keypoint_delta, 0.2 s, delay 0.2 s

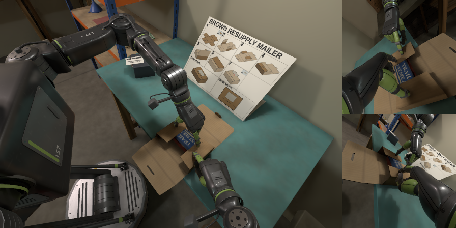R 120 550 163, -3 94 33, -17 -33 93, 0, tips 33 78 95, 29 110 122, 6 40 64, -10 38 59, -22 38 54. L 74 528 296, -2 100 0, -68 -2 73, 68, tips 16 8 123, 15 -105 123, 6 -43 75, -10 -40 66, -21 -39 60. Base. Camera 591, 2 80 59, 100 -3 0

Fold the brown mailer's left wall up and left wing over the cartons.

R498498502501500497501501497t500500500i501497501m500499501r500500500l500500500 L499512504514501485492498507t494499500i501510504m501500500r500500500l500500500 B500500500
